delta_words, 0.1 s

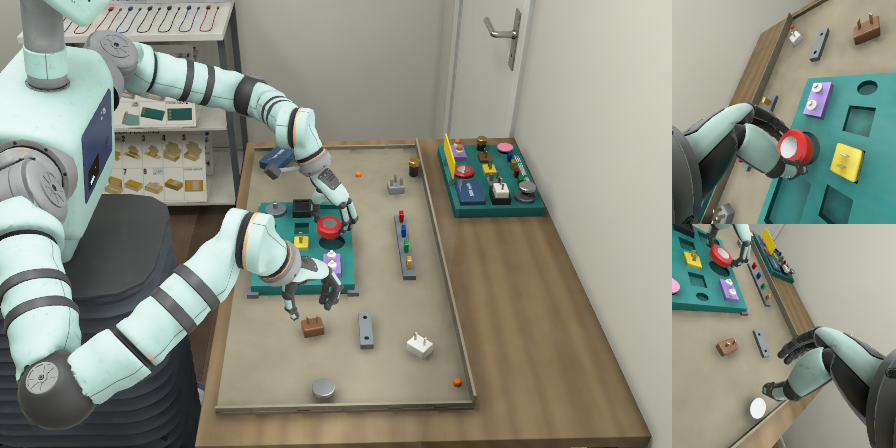R -47 725 782, 0 100 0, 85 0 53, 40, tips 12 13 104, 18 65 105, 4 65 105. L -19 795 1091, -9 99 9, -87 -12 48, 43, tips 13 -9 105, 17 -65 105, 3 -64 105. Base. Camera 1670, -1 59 81, 100 1 0

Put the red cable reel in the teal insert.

R right 0 close 1t500500500i500500500m500500500 L right 3 down 12 near 4 tipaway 0 close 15t501477496i500515497m501509498 B500500500
